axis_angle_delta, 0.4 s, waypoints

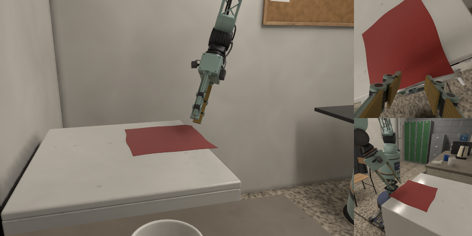R 485 -486 62, 39 33 -86, -41 -77 -49, 55. Camera 834 532 345, -24 -93 -26, -97 25 0

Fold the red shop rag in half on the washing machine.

position: -2.4 -0.9 -0.6; rotation: 0.60 -0.46 -0.66 18.4
